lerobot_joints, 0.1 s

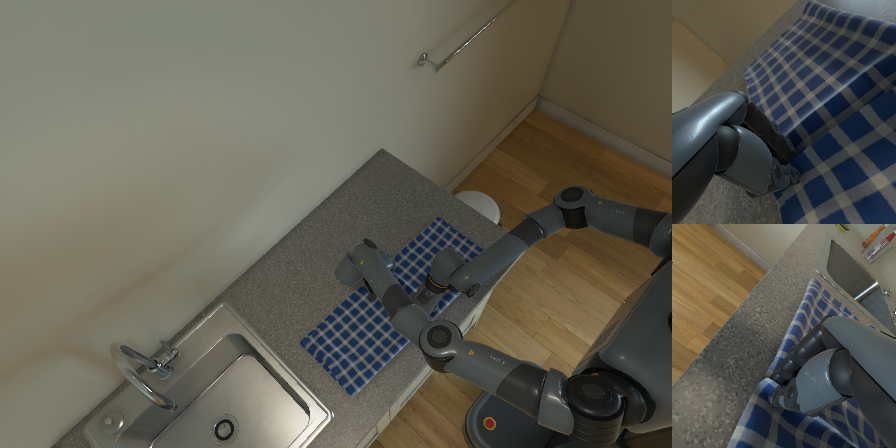R joints 60 20 -78 86 71 -44 -12, 487 164 928, 0 0 -100, 6 100 0, 2, tips 16 36 125, 24 55 126, 6 53 125, -13 49 122. L joints 68 29 -72 37 122 -68 -88, 661 143 928, 1 -1 -100, 7 100 -1, 5, tips 16 -33 125, 24 -53 126, 6 -56 125, -13 -48 122. Torso joints 782. Camera 250 567 2276, 42 -30 -86, -71 -70 -11
{"right_j1.pos": 60.3, "right_j2.pos": 20.2, "right_j3.pos": -77.5, "right_j4.pos": 86.4, "right_j5.pos": 70.5, "right_j6.pos": -44.5, "right_j7.pos": -12.2, "right_grip.pos": 2, "right_thumb_x.pos": 16.0, "right_thumb_y.pos": 35.6, "right_thumb_z.pos": 125.1, "right_index_x.pos": 24.1, "right_index_y.pos": 54.7, "right_index_z.pos": 126.0, "right_middle_x.pos": 5.6, "right_middle_y.pos": 52.8, "right_middle_z.pos": 125.2, "right_ring_x.pos": -12.8, "right_ring_y.pos": 49.4, "right_ring_z.pos": 121.6, "left_j1.pos": 68.1, "left_j2.pos": 29.4, "left_j3.pos": -71.5, "left_j4.pos": 36.7, "left_j5.pos": 122.0, "left_j6.pos": -68.2, "left_j7.pos": -87.7, "left_grip.pos": 5, "left_thumb_x.pos": 15.9, "left_thumb_y.pos": -33.4, "left_thumb_z.pos": 124.5, "left_index_x.pos": 24.0, "left_index_y.pos": -53.1, "left_index_z.pos": 125.6, "left_middle_x.pos": 5.6, "left_middle_y.pos": -55.7, "left_middle_z.pos": 124.9, "left_ring_x.pos": -12.7, "left_ring_y.pos": -48.3, "left_ring_z.pos": 121.5, "t1.pos": 782.1}

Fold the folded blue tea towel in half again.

{"right_j1.pos": 60.2, "right_j2.pos": 20.1, "right_j3.pos": -77.6, "right_j4.pos": 85.8, "right_j5.pos": 70.9, "right_j6.pos": -44.5, "right_j7.pos": -12.6, "right_grip.pos": 0, "right_thumb_x.pos": 17.5, "right_thumb_y.pos": 49.4, "right_thumb_z.pos": 120.5, "right_index_x.pos": 23.2, "right_index_y.pos": 45.8, "right_index_z.pos": 122.5, "right_middle_x.pos": 5.6, "right_middle_y.pos": 47.7, "right_middle_z.pos": 123.2, "right_ring_x.pos": -13.1, "right_ring_y.pos": 48.0, "right_ring_z.pos": 121.2, "left_j1.pos": 68.2, "left_j2.pos": 28.2, "left_j3.pos": -71.2, "left_j4.pos": 34.6, "left_j5.pos": 121.8, "left_j6.pos": -68.8, "left_j7.pos": -88.6, "left_grip.pos": 0, "left_thumb_x.pos": 18.9, "left_thumb_y.pos": -57.3, "left_thumb_z.pos": 115.5, "left_index_x.pos": 23.0, "left_index_y.pos": -40.6, "left_index_z.pos": 119.5, "left_middle_x.pos": 5.6, "left_middle_y.pos": -46.6, "left_middle_z.pos": 121.9, "left_ring_x.pos": -12.7, "left_ring_y.pos": -48.2, "left_ring_z.pos": 121.3, "t1.pos": 781.7}
